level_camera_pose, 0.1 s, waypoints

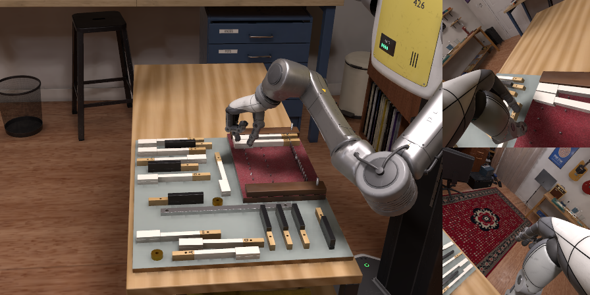R -97 307 1445, 0 100 0, -93 0 -37, 104, tips 9 -10 133, 25 112 135, 7 113 135, -11 113 131. L 81 720 1272, -2 100 0, 84 2 -55, 9, tips 16 -33 134, 16 -69 135, 6 -47 80, -11 -44 71. Camera 810, 2 51 86, 100 -3 0
R476577611500600500407500463104t500500500i500500500m500500500r500500500 L520680568498600500584502445009t500500500i500500500m500500500r500500500

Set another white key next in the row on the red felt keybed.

L515680561498600499596501474010r500500499
